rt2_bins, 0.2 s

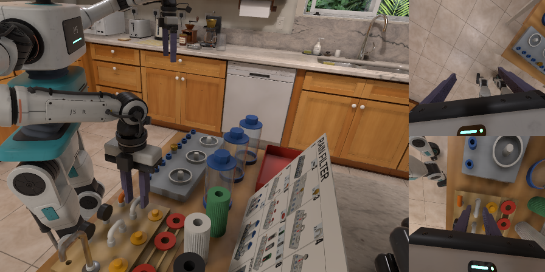R 351 -423 59, -1 1 -100, 88 -47 -1, 35. L 460 252 295, 0 0 -100, 21 -98 0, 128. Base. Camera 422 -960 536, 16 87 -47, 99 -15 5

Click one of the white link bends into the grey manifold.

0 128 128 121 128 128 128 184 128 128 128 128 128 128 0 128 128 128
